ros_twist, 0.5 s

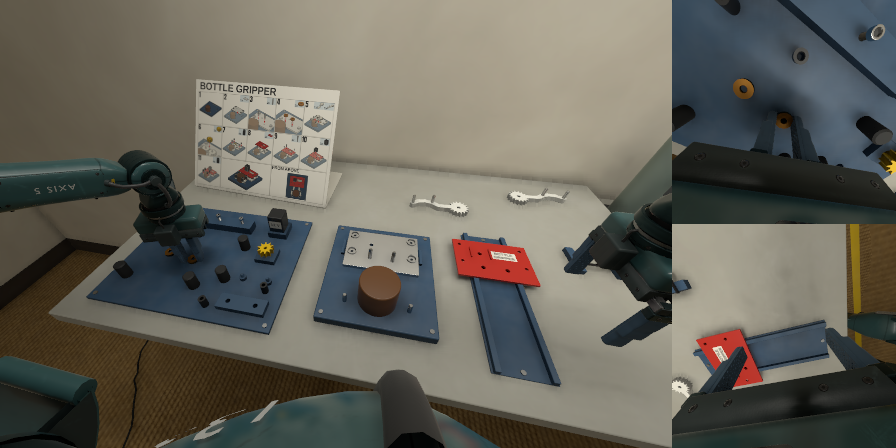R 400 -309 937, 0 0 -100, -100 0 0, 110. L 418 406 842, 0 0 -100, 36 -93 0, 21. Base. Head 12 42. Camera 111 17 1279, 73 15 -67, 21 -98 0

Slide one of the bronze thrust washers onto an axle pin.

right_twist: {linear: {x: 0.000, y: 0.000, z: 0.000}, angular: {x: 0.00, y: 0.00, z: 0.00}}
right_gripper: {position: 0.110}
left_twist: {linear: {x: 0.003, y: -0.020, z: 0.046}, angular: {x: 0.00, y: 0.00, z: 0.00}}
left_gripper: {position: 0.000}
cmd_vel: {linear: {x: 0.000, y: 0.000}, angular: {z: 0.000}}
head: {pan: 0.00, tilt: 0.00}
